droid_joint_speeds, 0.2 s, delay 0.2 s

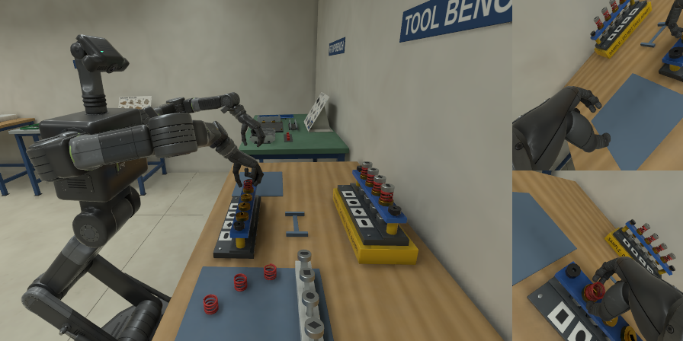R joints 104 8 -103 99 61 -69 84, 466 96 957, 1 0 -100, 95 30 1, 38, tips 14 20 124, 24 73 125, 6 74 125, -10 42 58, -22 41 52. L joints 127 84 -116 106 92 -59 4, 456 418 1021, 0 0 -100, -96 29 0, 50, tips 15 -14 124, 24 -80 125, 6 -80 125, -10 -40 66, -21 -39 60. Torso joints 281. Base. Camera 591 -854 1359, -9 93 -35, 100 8 -4

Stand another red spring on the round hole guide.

[0.19, 0.02, 0.03, 0.01, 0.20, 0.01, -0.06, 0.56, 0.000, 0.000, 0.000, 0.000, 0.000, 0.000, 0.000, 0.000, 0.000, 0.000, 0.000, 0.000, -0.001, 0.001, 0.006, 0.04, 0.00, -0.03, 0.00, 0.01, -0.01, 0.00, 0.48, 0.000, 0.000, 0.000, 0.000, 0.000, 0.000, 0.000, 0.000, 0.000, 0.000, 0.000, 0.000, 0.000, 0.000, 0.000, -0.003, 0.000, 0.000, 0.00]
